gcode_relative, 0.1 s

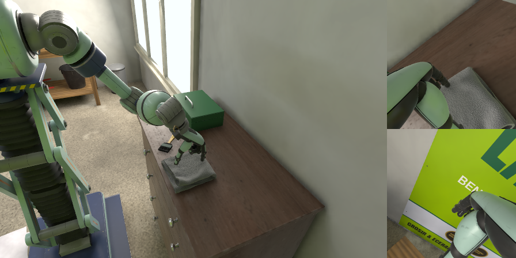R 446 87 506, 0 0 -100, 100 0 0, 96, tips 15 -12 123, 21 106 124, 4 106 125, -13 107 122. L 317 546 63, 0 -20 -98, 2 -98 20, 60, tips 15 4 125, 15 -99 125, 6 -44 74, -10 -40 66. Camera 861 319 609, -75 33 -57, 39 92 2

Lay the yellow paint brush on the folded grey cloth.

T2 G91 G1 X-9.3 Y-0.4 Z2.1 A0.5 B-0.3 C-1.8 S47.7
T2 M100 (thumb) 0.1 -1.8 -2.7
T2 M100 (index) 0.0 4.1 -2.5
